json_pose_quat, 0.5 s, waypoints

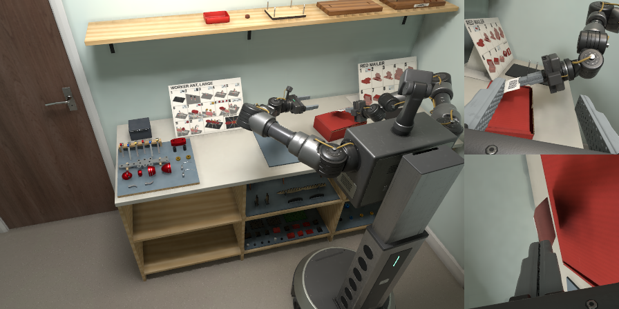R 620 -225 966, 89 9 -45, -45 -4 -89, 0. L 590 40 1088, -1 -100 -5, -100 1 1, 80. Base. Camera -688 886 2037, 71 -23 -66, -31 -95 0
{"right": {"position": [0.620, -0.225, 0.966], "rotation": [0.388, -0.630, 0.574, -0.351], "gripper": 0.000}, "left": {"position": [0.590, 0.040, 1.088], "rotation": [0.490, 0.512, -0.515, 0.482], "gripper": 0.080}, "base": [0.000, 0.000, 0.000]}

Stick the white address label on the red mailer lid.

{"right": {"position": [0.619, -0.224, 0.954]}}
